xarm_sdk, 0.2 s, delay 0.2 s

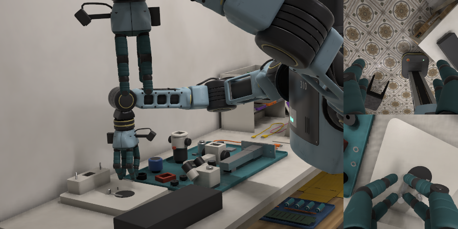R 511 -384 70, -1 2 -100, 31 95 1, 8, tips 19 -12 131, 19 12 131, -19 12 131, -19 -12 131. L 495 237 429, 0 0 -100, 0 -100 0, 112, tips 19 66 131, 19 -66 131, -19 -66 131, -19 66 131. Base. Camera 526 1186 567, -9 -97 -20, -99 11 -5
right.set_servo_cartesian([511.2, -384.3, 70.2, 179.3, -0.8, 161.9])
right.set_gripper_position(60)
right.move_thumb(19.0, -12.1, 131.3)
right.move_index(18.6, 12.0, 130.7)
right.move_middle(-18.6, 12.2, 131.1)
right.move_ring(-18.6, -12.3, 130.9)
left.set_servo_cartesian([495.1, 237.4, 429.5, -179.9, 0.1, 0.0])
left.set_gripper_position(850)
left.move_thumb(18.6, 66.1, 131.0)
left.move_index(18.6, -66.1, 131.0)
left.move_middle(-18.6, -66.1, 131.0)
left.move_ring(-18.6, 66.1, 131.0)
base.move(0.0, 0.0, 0.0)

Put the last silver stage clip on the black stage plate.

right.set_servo_cartesian([523.0, -381.0, 58.0, 179.5, 0.1, 162.2])
right.set_gripper_position(58)
right.move_thumb(18.9, -12.4, 130.5)
right.move_index(18.6, 12.2, 130.8)
right.move_middle(-18.6, 7.5, 129.2)
right.move_ring(-18.6, -7.4, 129.2)
left.set_servo_cartesian([494.4, 237.2, 429.8, -180.0, 0.2, 0.0])
base.move(0.1, 0.0, 0.0)
